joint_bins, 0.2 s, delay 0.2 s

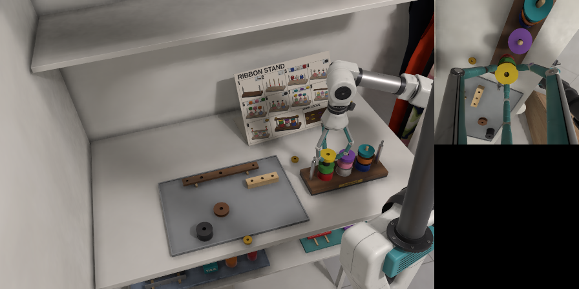R joints 97 57 -75 113 -85 104 76, 459 -209 144, 0 0 -100, -94 34 0, 48, tips 0 -31 198, 27 16 199, -26 15 199. Torso joints 256. Base. Camera -201 530 1133, 65 -31 -70, -49 -87 -7

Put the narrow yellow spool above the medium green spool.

123 129 126 129 124 124 127 49 128 128 128 128 128 128 128 128 128 128 128 128 128
